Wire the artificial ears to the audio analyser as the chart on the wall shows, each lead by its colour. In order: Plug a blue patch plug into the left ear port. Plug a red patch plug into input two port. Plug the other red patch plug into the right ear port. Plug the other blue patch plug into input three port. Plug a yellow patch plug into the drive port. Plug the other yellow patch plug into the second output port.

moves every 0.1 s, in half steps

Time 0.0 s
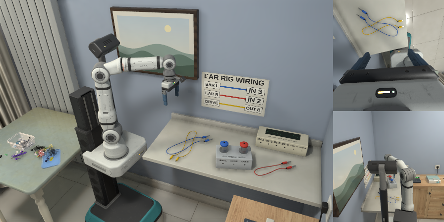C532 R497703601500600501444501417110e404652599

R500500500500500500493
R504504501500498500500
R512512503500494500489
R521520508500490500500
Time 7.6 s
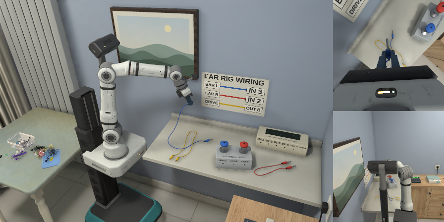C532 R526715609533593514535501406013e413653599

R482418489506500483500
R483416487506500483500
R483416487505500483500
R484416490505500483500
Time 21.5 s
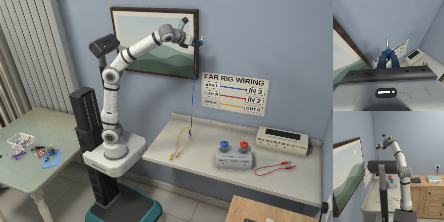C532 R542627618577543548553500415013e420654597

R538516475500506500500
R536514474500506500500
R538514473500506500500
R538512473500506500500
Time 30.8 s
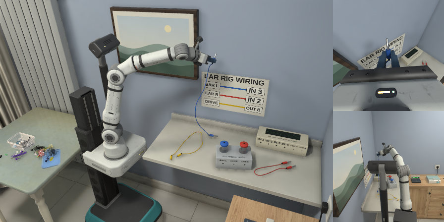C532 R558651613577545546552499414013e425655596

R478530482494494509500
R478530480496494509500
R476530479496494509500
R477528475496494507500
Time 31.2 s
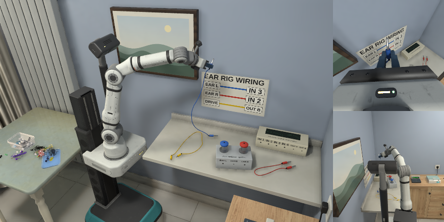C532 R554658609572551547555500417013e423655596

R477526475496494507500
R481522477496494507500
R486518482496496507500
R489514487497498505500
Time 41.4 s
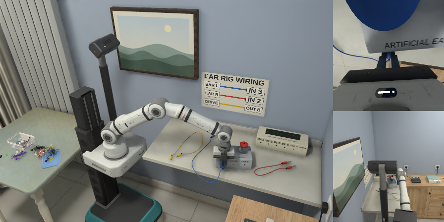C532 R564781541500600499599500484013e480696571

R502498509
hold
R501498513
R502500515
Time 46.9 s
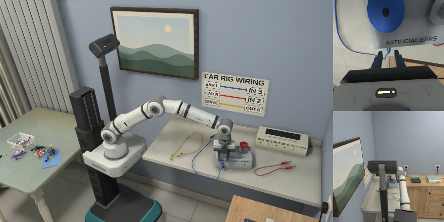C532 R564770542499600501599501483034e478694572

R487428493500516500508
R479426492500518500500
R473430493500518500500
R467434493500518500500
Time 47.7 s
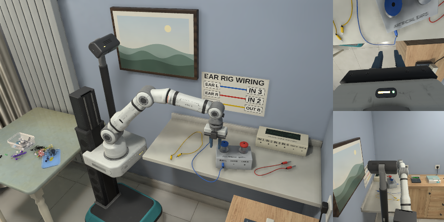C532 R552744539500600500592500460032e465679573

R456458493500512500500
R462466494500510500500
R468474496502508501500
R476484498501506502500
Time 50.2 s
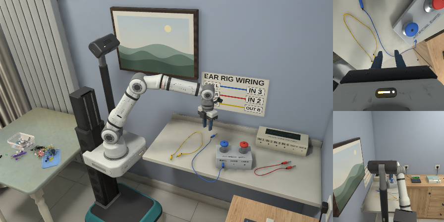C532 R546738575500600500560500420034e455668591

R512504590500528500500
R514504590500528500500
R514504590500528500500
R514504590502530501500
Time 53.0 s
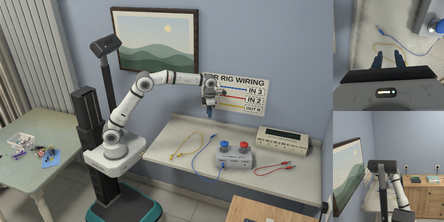C532 R554740611500600500505500400034e461672603

R498500501 B500498472
B500497472
B500497471
B500497471
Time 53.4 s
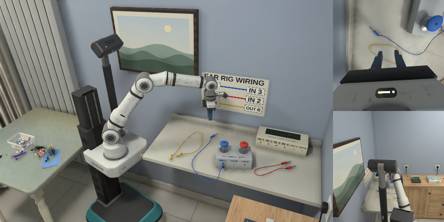C532 R554740603500600500501500400034e461672600

B500497471
B500496471
B500496472
B499495473
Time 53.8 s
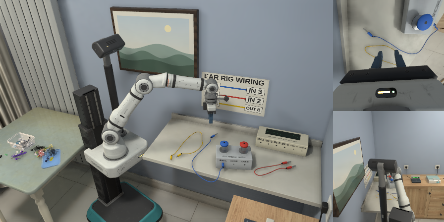C532 R554740596500600500496500400034e461672597

B500495474
B501494476
B501494478
B501494481
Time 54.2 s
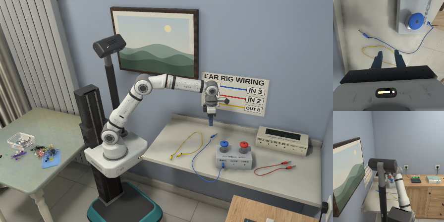C532 R554740589500600500492500400034e460672595

B501494483
R500500500 B501493486
hold
hold
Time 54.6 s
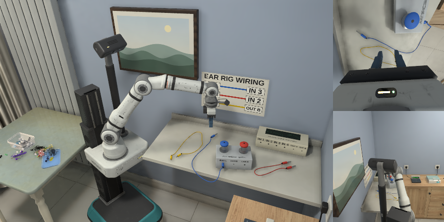C532 R553740586500600500490500401034e460672594

R499498502
hold
hold
hold
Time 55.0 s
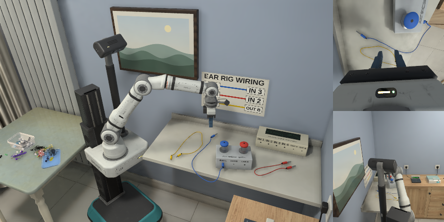C532 R553740586500600500489500401034e460672594

hold
B500500500
hold
hold
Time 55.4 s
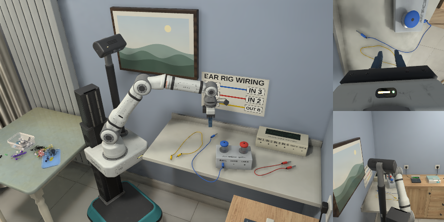C532 R552740587500600500489500401034e460672594

hold
hold
hold
hold
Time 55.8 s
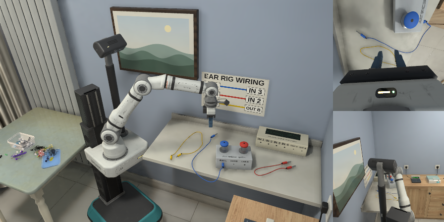C532 R553740586500600500489500401034e460672594

hold
hold
hold
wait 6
R500498500e500506500
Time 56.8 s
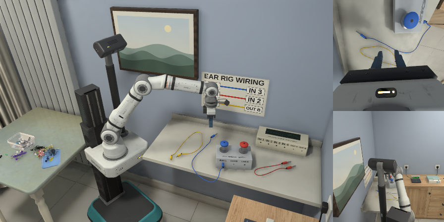C532 R553740586500600500489500401034e460672593

Re498514499
Re498524499
Re498530499
Re498536499
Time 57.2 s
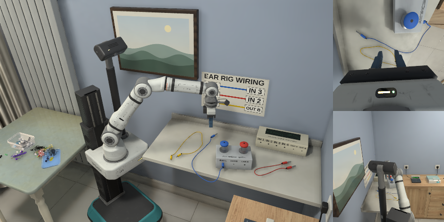C532 R553740586500600500489500401034e460676594

Re498540499
Re500540500
Re500538500
Re502532501
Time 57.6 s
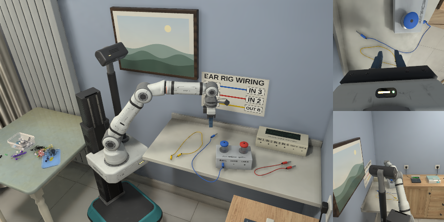C532 R553740586500600500489500401034e460684594

Re502526501
R500502500
hold
hold
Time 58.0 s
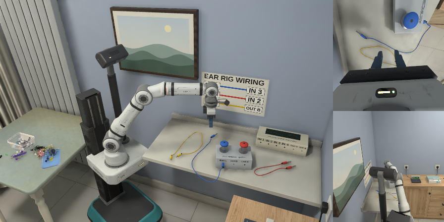C532 R553740586500600500489500401034e460687594

hold
hold
B501500497
B503500490
B506500477
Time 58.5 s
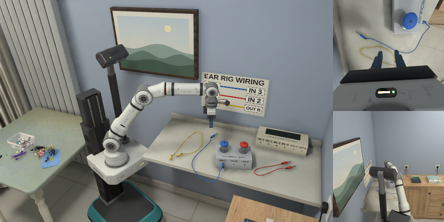C532 R553740584500600500488500401034e460687593

R501500498 B510500461
R499500496 B513499446
R499500496 B516499433
B518498420
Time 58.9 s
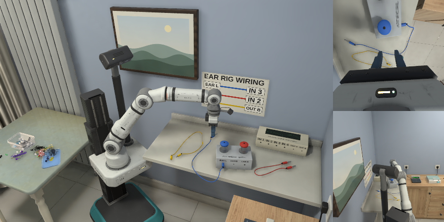C532 R553740561500600500477500403034e462687582

B521497410
R499500496 B522496401
B523494395
B523492395
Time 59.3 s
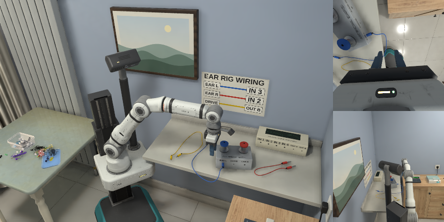C532 R546740518500600500456500410034e461687560

B522491396
B522488400
B523485412
B520485418
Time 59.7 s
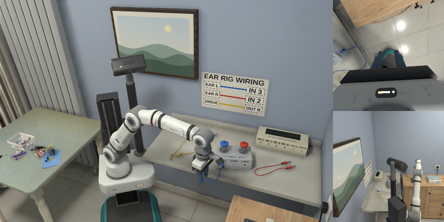C532 R527740475500600501435500424034e455687537

B518482430
R499500502 B515479446
B511478456
R503500505 B507476471
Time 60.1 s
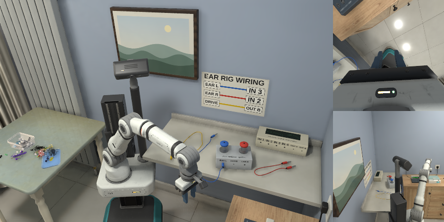C532 R511740452500600501425501434034e448687521

R501498502 B503474486
R504504501 B501500496
hold
hold
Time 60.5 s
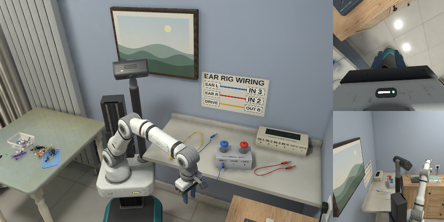C532 R511740451500600501425501434034e448687520

B498500496
R502500501
hold
hold
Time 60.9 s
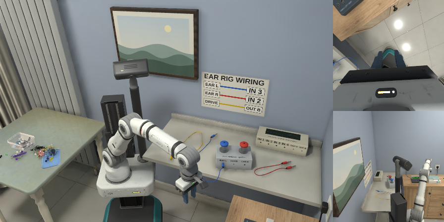C532 R512740452500600500425500434034e449687521

hold
hold
hold
B500500500
hold
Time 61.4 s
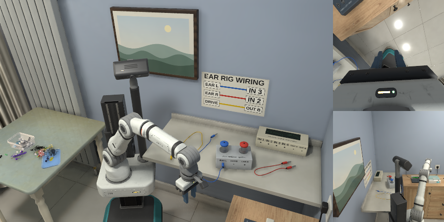C532 R512740452500600500425500434034e448687521

hold
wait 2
B501500503
B504500511
B508500526
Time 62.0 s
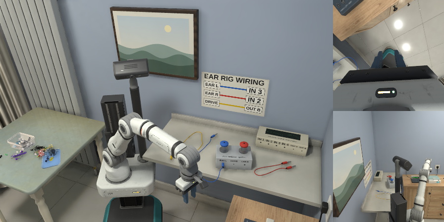C532 R512740452500600500425500434034e449687520

R502502499 B512501546
B517501565
R499498502 B501501496
hold
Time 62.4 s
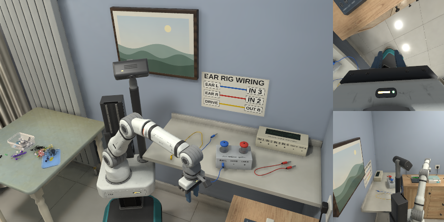C532 R515740453500600500426500432034e450687520

hold
hold
R499498502
hold
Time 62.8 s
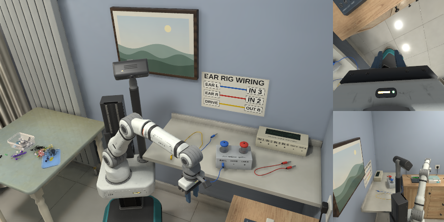C532 R514740452500600500426500432034e450687520

hold
hold
hold
hold
B500500500
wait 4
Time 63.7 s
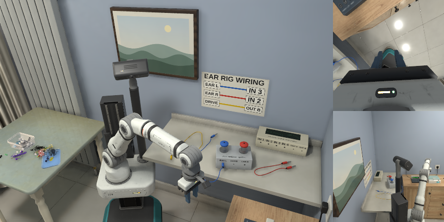C532 R514740452500600500426500433034e449687520

R499498504500496500500
R497494505500492500500
R495488511500486500500
R492486514500482500500
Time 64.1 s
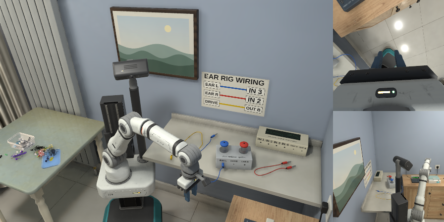C532 R513739453500600500430500429034e449686521

R491482518500478500500
R490478522500474500500
R487474527500468500500
R484472531500464500500
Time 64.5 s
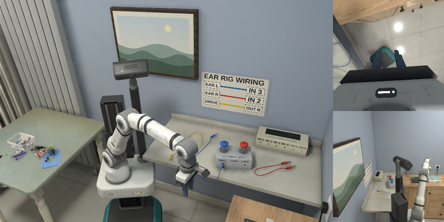C532 R510734458500600500447500415034e446683525

R483472533500462500500
R483472533500462500500
R483472533501462502500
R486470531499462502500
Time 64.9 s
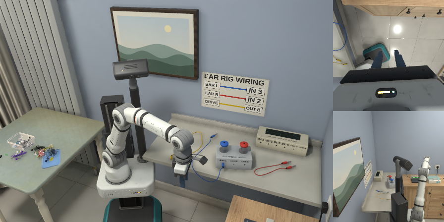C532 R507728465500600500471500404034e441679530

R486472531500462500500
R482472530500462500500
R481474532502462501500
R483476535502462501500
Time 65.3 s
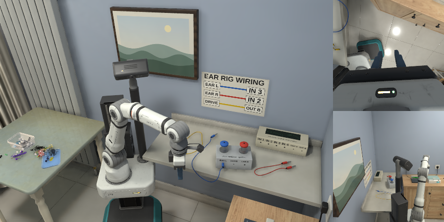C532 R503723471500600500495500400034e437676535

R485476535500462500500
R485478533500462500500
R485478533500462500500
R485478533500462500500
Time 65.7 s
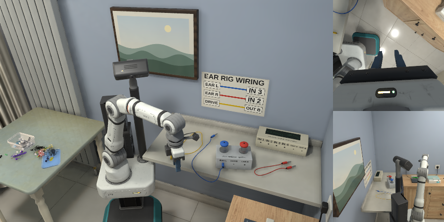C532 R500718479500600500525500403034e432673541

R483478533500462500500
R483480533500462500500
R485482535501462502500
R484482537501462502500
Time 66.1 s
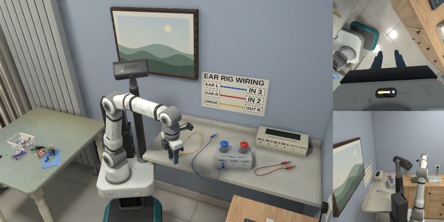C532 R496714486499600500551501414034e427671546

R485482535500462500500
R485482535500462500500
R485480535500464500500
R485482535500464500500
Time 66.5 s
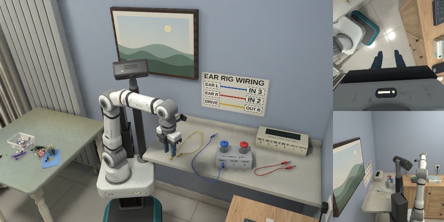C532 R493710494499600500572500430034e423670551

R485482535500462500500
R485482535502462501500
R486482538502462501500
R486484538500462500500
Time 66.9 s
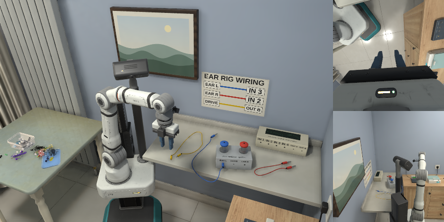C532 R489707502499600500588501452034e418669556

R484484537500462500500
R484486537500464500500
R486486538502464501500
R486486538500462500500
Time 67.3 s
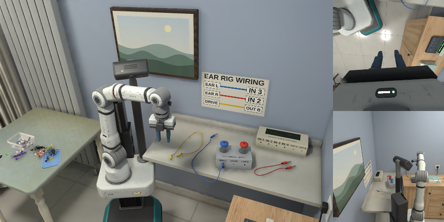C532 R486704509499600500597501474034e412668560

R486488538500462500500
R486488538500462500500
R486488538502462501500
R485488540502462501500
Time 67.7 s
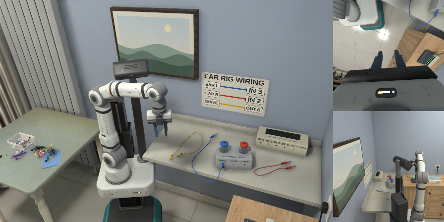C532 R482701517499600500600501505034e407668563

R485488540500462500500
R485490540500464500500
R486490536500468500500
R489492532502470501500
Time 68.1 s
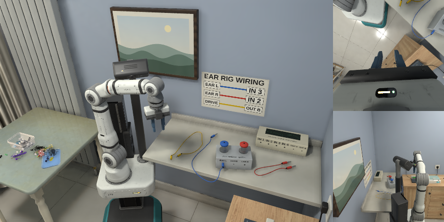C532 R479699525500600499596501529034e402668566

R491494527502476501500
R492496521500480500500
R494496517500484500500
R495496511500490500500
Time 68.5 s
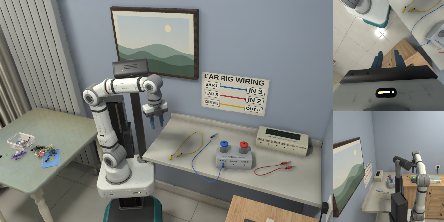C532 R478698529500600499591501542034e399669567

R498498506
R499498502500498500500
hold
R501500498
hold
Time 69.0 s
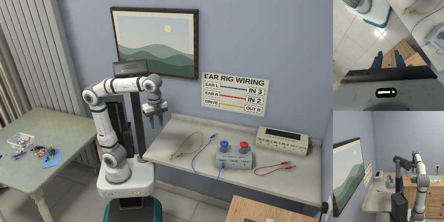C532 R477698530500600499590501544034e398669568

B500500504
B500500512
B500500522
R501500502 B500500534
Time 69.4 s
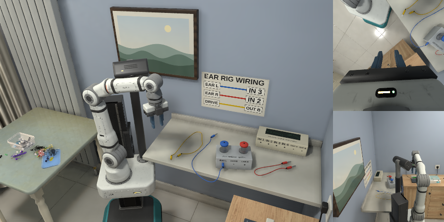C532 R478698531500600499589501546034e398669567

B500500546
B500500557
B501500568
B501500577
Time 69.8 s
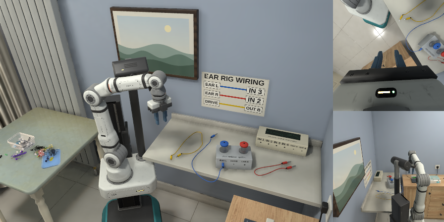C532 R483698540500600499583501555034e400669567

R502500501 B501499587
B501499597
B501500603
B501499610
